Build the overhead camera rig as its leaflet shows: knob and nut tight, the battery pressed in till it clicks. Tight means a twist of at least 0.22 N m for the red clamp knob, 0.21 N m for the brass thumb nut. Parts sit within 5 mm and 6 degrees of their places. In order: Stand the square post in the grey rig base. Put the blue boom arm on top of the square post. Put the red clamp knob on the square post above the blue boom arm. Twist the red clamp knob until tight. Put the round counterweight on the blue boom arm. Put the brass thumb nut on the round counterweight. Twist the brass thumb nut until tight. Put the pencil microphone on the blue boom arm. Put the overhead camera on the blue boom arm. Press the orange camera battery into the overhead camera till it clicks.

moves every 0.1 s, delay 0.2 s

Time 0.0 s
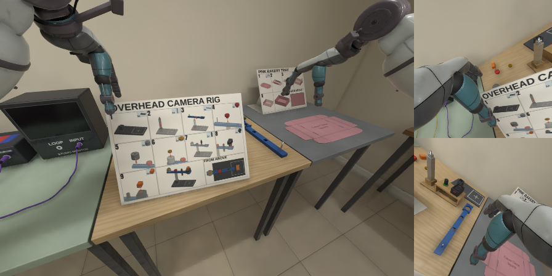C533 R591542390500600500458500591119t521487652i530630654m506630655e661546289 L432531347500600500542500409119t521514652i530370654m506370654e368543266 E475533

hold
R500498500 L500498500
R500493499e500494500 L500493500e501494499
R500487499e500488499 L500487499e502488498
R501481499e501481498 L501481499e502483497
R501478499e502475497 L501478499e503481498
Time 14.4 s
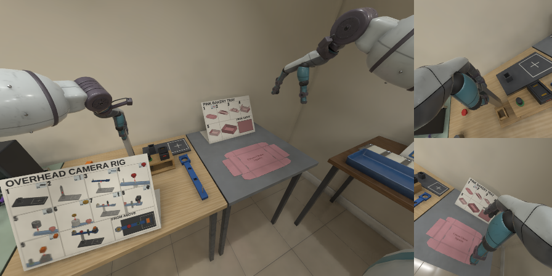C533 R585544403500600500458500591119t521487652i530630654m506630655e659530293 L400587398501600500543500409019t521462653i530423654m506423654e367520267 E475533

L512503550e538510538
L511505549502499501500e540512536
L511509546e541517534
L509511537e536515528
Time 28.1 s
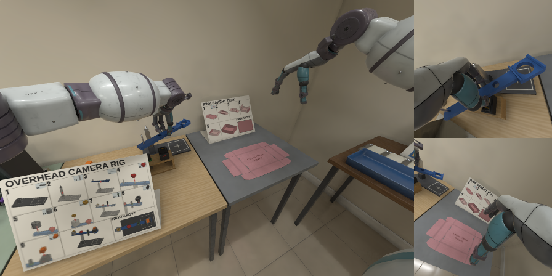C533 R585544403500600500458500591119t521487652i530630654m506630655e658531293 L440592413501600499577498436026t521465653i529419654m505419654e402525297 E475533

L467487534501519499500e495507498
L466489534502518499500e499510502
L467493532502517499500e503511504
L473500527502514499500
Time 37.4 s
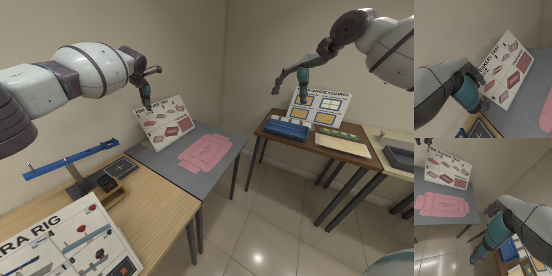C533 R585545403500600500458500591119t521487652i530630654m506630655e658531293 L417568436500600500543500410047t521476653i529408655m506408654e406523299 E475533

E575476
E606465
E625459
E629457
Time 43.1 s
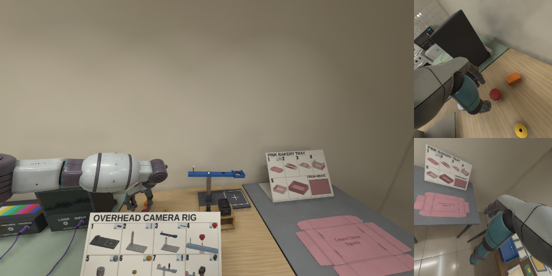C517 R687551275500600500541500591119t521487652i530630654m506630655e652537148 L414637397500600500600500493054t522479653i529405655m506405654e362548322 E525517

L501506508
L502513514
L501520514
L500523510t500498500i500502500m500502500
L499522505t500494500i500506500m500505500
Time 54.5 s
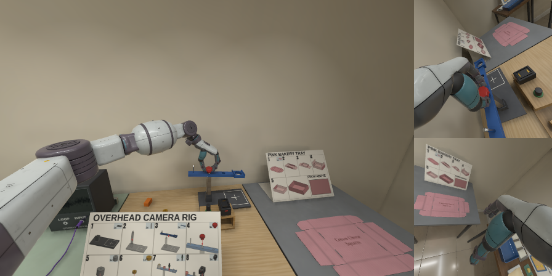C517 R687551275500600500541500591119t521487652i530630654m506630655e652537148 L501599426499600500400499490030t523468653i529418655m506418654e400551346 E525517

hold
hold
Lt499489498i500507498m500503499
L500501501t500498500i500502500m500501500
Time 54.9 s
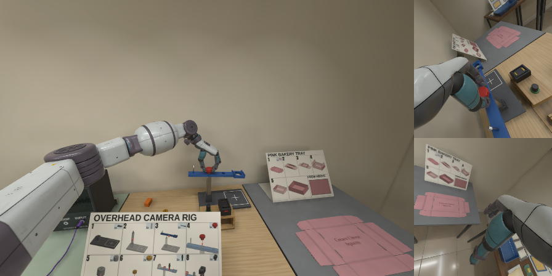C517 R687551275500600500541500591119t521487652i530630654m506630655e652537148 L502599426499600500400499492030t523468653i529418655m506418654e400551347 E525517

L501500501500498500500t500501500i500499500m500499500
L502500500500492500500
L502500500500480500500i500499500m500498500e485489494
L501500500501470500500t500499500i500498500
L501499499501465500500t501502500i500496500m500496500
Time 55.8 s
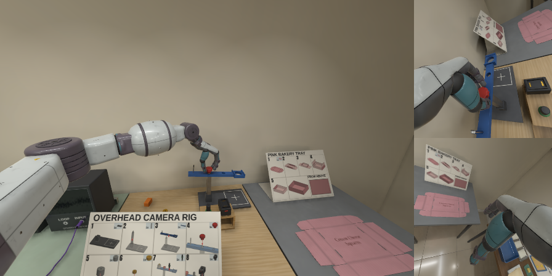C517 R687551275500600500541500591119t521487652i530630654m506630655e652537148 L502598427498600499423498436044t523475653i529410655m506411655e392543343 E525517

L500501501502463501500m500499500e509488503
L500499502501461501500
L500499502501457501500e526490510
L500501501501454501500
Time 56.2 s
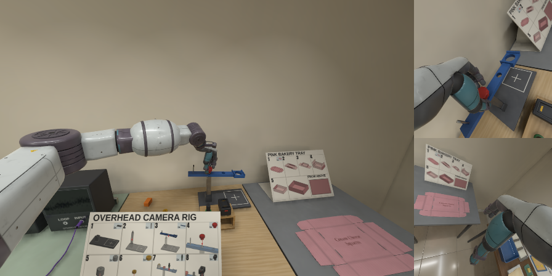C517 R687550275500600500541500591119t521487652i530630654m506630655e652537148 L502598427499600499467499406046t522475653i529409655m506409655e396537344 E525517

L500500501501451502500e542492514
L499500502501449502500
L500499502501448502500e554496514
L499501500500448502500
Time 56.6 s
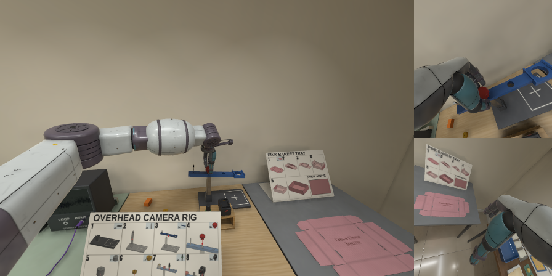C517 R687551275500600500541500591119t521487652i530630654m506630655e652537148 L502598428501600499535499406046t522475653i529409655m506409655e411535349 E525517

L499500500500449503500e557496509
L499501499500449503500e561482505
L500499499500449503500e565471500
L499498499500448502500t500497500i500505500m500503500e563479498
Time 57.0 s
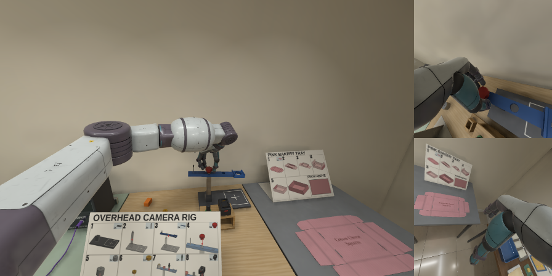C517 R687551275500600500541500591119t521487652i530630654m506630655e652537148 L501599428501600500590499457046t522475653i529409655m506409655e434532353 E525517

L499496500500448502500t500495500i500507500m500505500e557494496
L499498500499457501500i501507500m500505500e547504498
L500500501499477501500t499495500i501506500m500505500
L499500500500495501500t499496500i500502500m500505500
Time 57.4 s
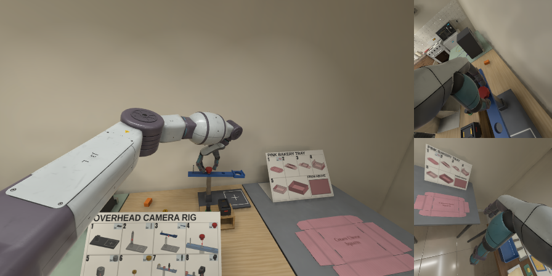C517 R687551275500600500541500591119t521487652i530630654m506630655e651537148 L501598428499600500595501531038t522472653i529414655m506413655e456528352 E525517

L499499499500504500500t499500500i500503499m500501500
L500500499499514500500t501496499i500506498m500501499
L501500500499531500500t501490498i500509498m500502499e479482499
L502500500500545500500t501486497i500509498m500503499
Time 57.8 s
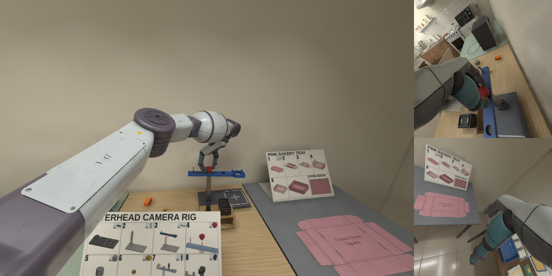C517 R687550275500600500541500591119t521487652i530630654m506630655e652537148 L501598428499600500593501537034t521471654i530417655m506416655e456526352 E525517

L501500500500550500500t501486497i499510498m500503499
L501500499499551499500m500504499
L501499499499551499500
L501500499500551499500e446487491
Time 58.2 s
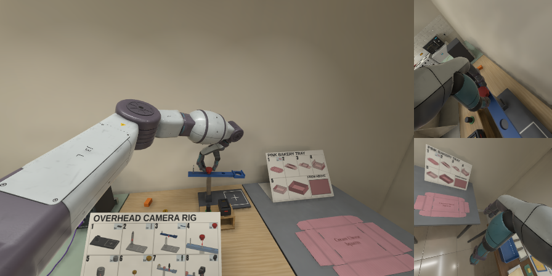C517 R687551275500600500541500591119t521487652i530630654m506630655e652538148 L501599428498600499596502473031t522468653i530418655m506416654e440518351 E525517

L500500499500551498500t500487497
L500500498499551498500e442498488
L500500498499551498500
L501500498499550498500e450508488
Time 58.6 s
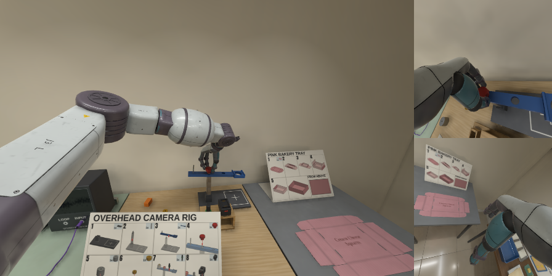C517 R687551275500600500541500591119t521487652i530630654m506630655e652538148 L502599428497600499551501414031t522469653i530418655m506417654e418515347 E525517

L500500499499546498500
L500500499499543498500
L499500499499539498500e471514492
L498500500499534498500
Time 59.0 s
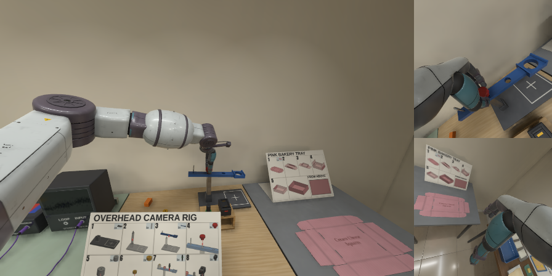C517 R687551275500600500541500591119t521487652i530630654m506630655e652538148 L502599427497600500482499402031t522469653i530418655m506417654e401519342 E525517

L499499501499532498500
L499500501499532498500
L499500500499531498500
Re500499500 L499500500499530499500e497534505
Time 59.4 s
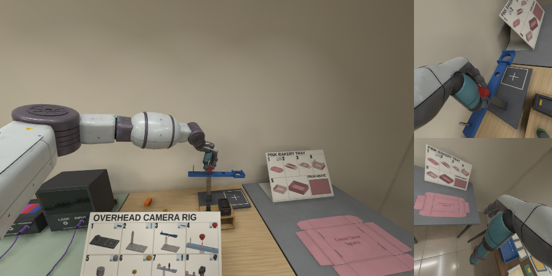C517 R687551275500600500541500591119t521487652i530630654m506630655e652537148 L502598427497600500436499423031t522469653i530418655m506417654e394526341 E525517

L500500500498532499500e503545508
L499500500498535499500e512548511
L499500500498536499500e519546511
L499500500499526499500
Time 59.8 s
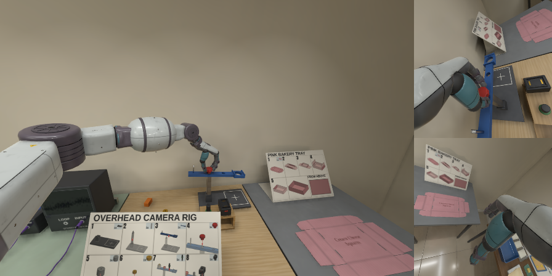C517 R687551275500600500541500591119t521487652i530630654m506630655e652537148 L502598426498600500408498461031t522469653i530419655m506417654e395542344 E525517

L500500500499512500500e512514505
hold
hold
Lt500488497i500508498m500502499
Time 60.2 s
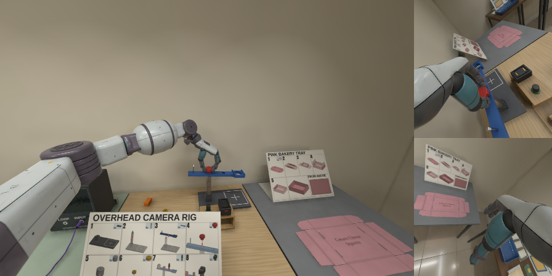C517 R687551275500600500541500591119t521487652i530630654m506630655e652537148 L501599426499600500400499491031t521469653i530419655m506417654e399551346 E525517

Lt500495499i500504499m500501500
L501500500500498500500t500501500i499500500m501500500
L501501501500492500500i500499500m500499500
L501501501500480500500e487488495
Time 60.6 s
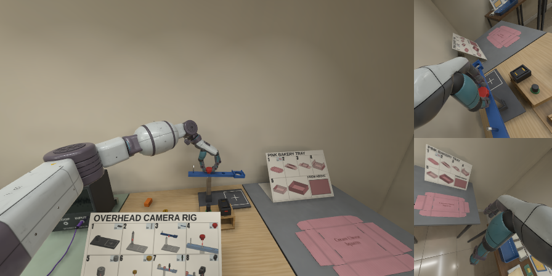C517 R687551275500600500541500591119t521487652i530630654m506630655e652537148 L502599426499600500400499490032t521470653i530418655m506417654e399551346 E525517

L500501501500470500500t501500500i500498500m500498500
L500500500501465500500t501501500i500498500m500497500
L501500500501465500500t501505500i500493500m500494500e485485492
L501499501501465500500i500491500
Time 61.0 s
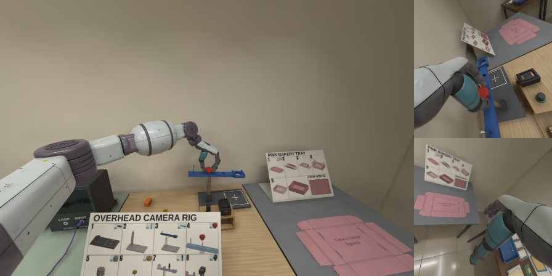C517 R687551275500600500541500591119t521487652i530630654m506630655e652537148 L502599427498600499409498459036t521472653i530416655m506415654e393546344 E525517

L501500500501465500500t500503500i500494500m500496500e497482497
L500500500502465500500t499500500
L500499501502464500500t500499500i500501500e509487503
L501500501501462501500
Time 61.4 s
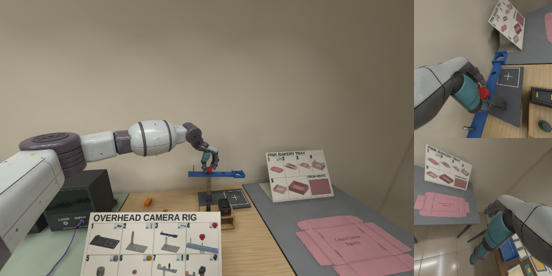C517 R687551275500600500541500591119t521487652i530630654m506630655e652537148 L502599427499600499442498419047t522476653i530408655m506410654e392539342 E525517

L501500501501458501500e526489510
L500501501501454501500
L500500501501451502500e542491514
L500501501501449502500
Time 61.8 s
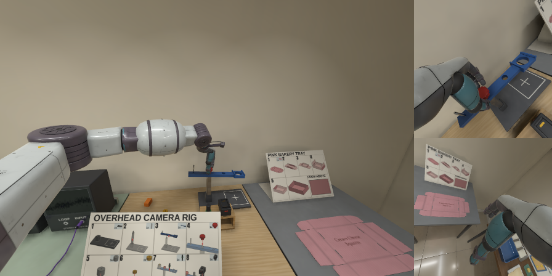C517 R687551275500600500541500591119t521487652i530630654m506630655e652537148 L502599427500600499489499401046t521475653i530409655m506409654e398536345 E525517

L500499501501448502500e553496514
L500500501500449502500
L500499501500449503500e557502510
L500500500500449503500e560491506
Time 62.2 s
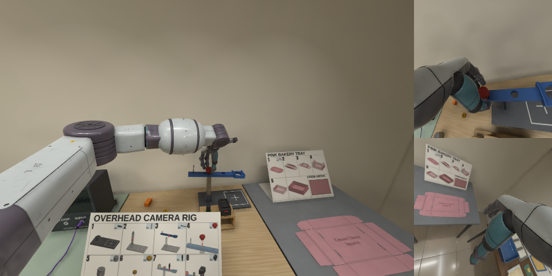C517 R687551275500600500541500591119t521487652i530630654m506630655e652537148 L502599428501600500567499425045t522475653i530409655m506409654e421534352 E525517

L500501500499448502500e563479501
L500499500499449502500t500497500i500504500m500502500e563475496
L499498499500450502500t500495500i500507500m500506500e559488497
L499498499500455502500t500495500i500507500m500505500e547503497
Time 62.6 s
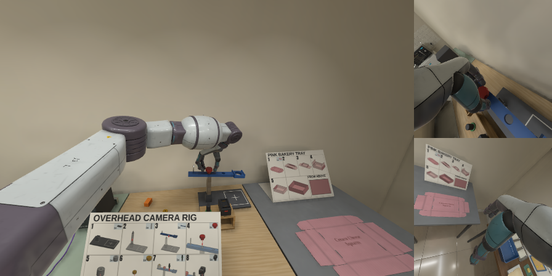C517 R687551275500600500541500591119t521487652i530630654m506630655e652537148 L501600428500600500598500483045t522475653i530409655m506409654e440530353 E525517

L500499500500474501500t500495500i500506500m500505500
L500500500t500496500i500502499m500505500
L499499499499503500500t500496500m500505500
L500499499499511500500t500496499i500506499m500501499
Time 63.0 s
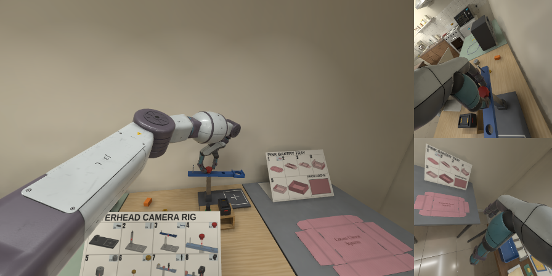C517 R687550275500600500541500591119t521487652i530630654m506630655e651537148 L501598428499600500591501542034t522470653i530416655m506415655e458528352 E525517

L501499500500527500500t500491498i500509499m500501499e482481499
L501500501500543500500t500490497i500509498
L501499500499550500500t500490498m500502499
L501500499499551500500t501489498i500510498m500503499
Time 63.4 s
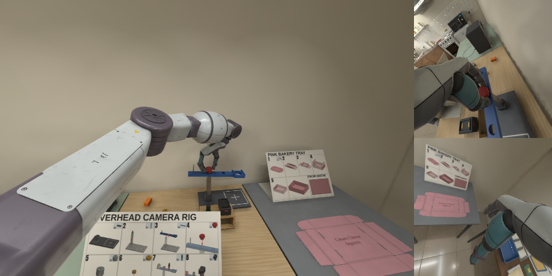C517 R687551275500600500541500591119t521487652i530630654m506630655e652537148 L501599428499600500599501514032t522469653i530417655m506416654e450522351 E525517

L501500500500551499500t501487497i499510498m500503499
L501499500500551498500t501486497e446489493
L501500499499551498500i499510497
L501500498499551499500e445497489
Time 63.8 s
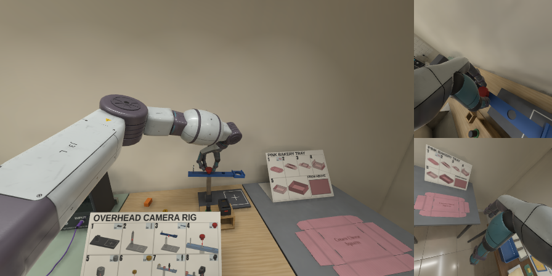C517 R687551275500600500541500591119t521487652i530630654m506630655e652538148 L502599428498600499582502442031t522468653i530418655m505416654e430516349 E525517

L501500498500550498500
L500500498499550498500e447506487
L499500499499547498500
L500500500499544498500
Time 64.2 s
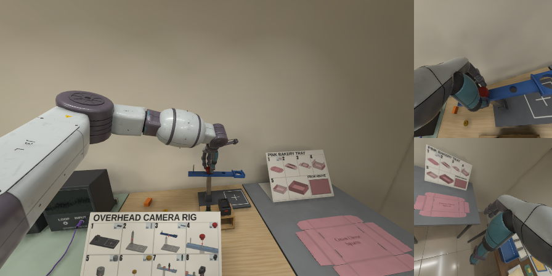C517 R687551275500600500541500591119t521487652i530630654m506630655e652537148 L502599427497600499520500402031t521468653i530418655m505416654e409516345 E525517

L500500500499540498500e470515492
L500500500499535498500
L500500500499533498500
L499500500499532498500e488518499
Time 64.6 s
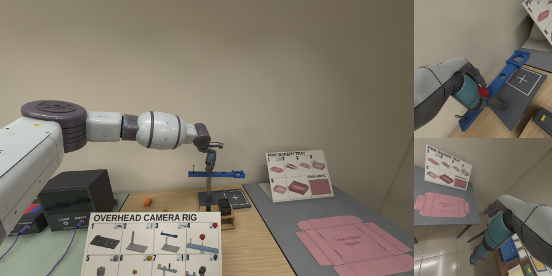C517 R687551275500600500541500591119t521487652i530630654m506630655e652537148 L502599427497600500458499409031t521468653i530418655m505417654e397522341 E525517

L499500500499532498500
Re500500499 L500500500499532498500e495536505
L500500500498533499500e502547508
L499500500498535499500e509549509
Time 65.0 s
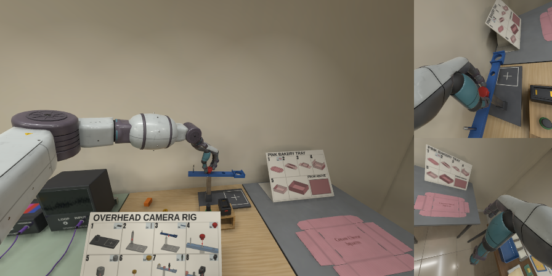C517 R687550275500600500541500591119t521487652i530630654m506630655e652537148 L502598426498600501421499439031t521469653i530418655m505417654e393532342 E525517

L500500500498536499500e518546510
L500500500499526499500e518532509
L501500500499512500500
hold
